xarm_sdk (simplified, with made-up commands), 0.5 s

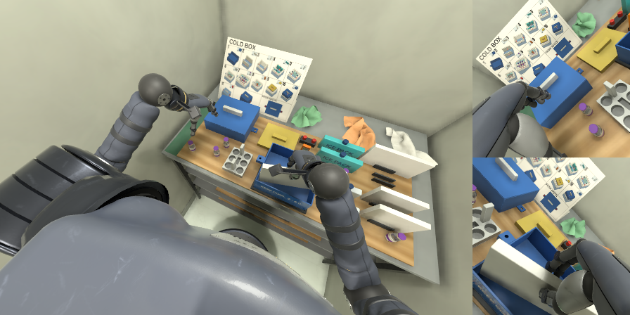R 406 -27 174, 2 2 -100, 95 30 2, 13, tips 15 31 124, 24 59 125, 6 59 125, -10 42 56, -22 42 51. L 420 318 225, 0 0 -100, -98 17 0, 96, tips 15 12 123, 21 -106 124, 4 -106 125, -13 -107 122, -28 -104 102. Base. Camera 109 31 684, 44 23 -87, 45 -89 0
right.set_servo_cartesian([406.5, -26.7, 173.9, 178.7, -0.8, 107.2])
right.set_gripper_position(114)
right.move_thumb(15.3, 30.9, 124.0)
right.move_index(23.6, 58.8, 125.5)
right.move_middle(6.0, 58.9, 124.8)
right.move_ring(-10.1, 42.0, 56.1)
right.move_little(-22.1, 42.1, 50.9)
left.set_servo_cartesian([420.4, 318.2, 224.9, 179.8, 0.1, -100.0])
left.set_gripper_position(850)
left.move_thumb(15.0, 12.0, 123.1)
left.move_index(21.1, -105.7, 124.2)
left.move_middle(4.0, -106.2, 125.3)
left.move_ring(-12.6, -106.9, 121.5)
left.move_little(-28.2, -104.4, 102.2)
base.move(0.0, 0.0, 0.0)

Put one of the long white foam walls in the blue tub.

right.set_servo_cartesian([378.7, -26.7, 154.1, 181.1, -0.4, 91.4])
right.set_gripper_position(2)
right.move_thumb(17.1, 48.2, 118.1)
right.move_index(22.6, 49.7, 122.0)
right.move_middle(6.0, 51.3, 122.0)
right.move_ring(-10.6, 41.4, 56.7)
right.move_little(-21.8, 42.1, 50.8)
left.set_servo_cartesian([420.7, 318.1, 224.9, 179.8, 0.1, -100.0])
base.move(0.1, 0.0, 0.0)
